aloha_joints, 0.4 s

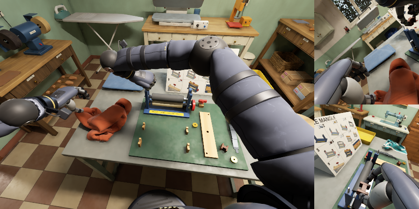R joints 100 -2 -110 66 -99 110 -4, 605 -54 212, 39 -11 -92, -27 -96 0, 11, tips 15 29 124, 16 65 125, 7 45 63, -10 43 56, -22 42 51. L joints 70 73 -77 126 40 -43 52, 535 235 207, 33 -11 -94, -89 31 -35, 44, tips 15 -17 125, 21 -77 126, 4 -76 125, -12 -77 122, -27 -79 109. Torso joints 704. Base. Camera 127 -14 613, 64 -12 -76, -18 -98 0
[1.214, 1.279, -1.349, 2.197, 0.691, -0.758, 0.908, 0.46, 0.015, -0.017, 0.125, 0.021, -0.077, 0.126, 0.004, -0.076, 0.125, -0.012, -0.077, 0.122, -0.027, -0.079, 0.109, 1.739, -0.040, -1.914, 1.146, -1.735, 1.921, -0.068, 0.12, 0.015, 0.029, 0.124, 0.016, 0.065, 0.125, 0.007, 0.045, 0.063, -0.010, 0.043, 0.056, -0.022, 0.042, 0.051, 0.704, 0.000, 0.000, 0.000]

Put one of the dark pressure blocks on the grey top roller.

[1.212, 1.280, -1.350, 2.196, 0.689, -0.756, 0.910, 0.46, 0.015, -0.018, 0.125, 0.021, -0.077, 0.126, 0.004, -0.076, 0.125, -0.012, -0.078, 0.122, -0.027, -0.078, 0.109, 1.655, -0.085, -1.842, 0.993, -1.860, 1.947, -0.140, 0.00, 0.017, 0.047, 0.118, 0.019, 0.047, 0.119, 0.007, 0.045, 0.063, -0.010, 0.043, 0.056, -0.021, 0.041, 0.051, 0.705, 0.000, 0.000, 0.000]
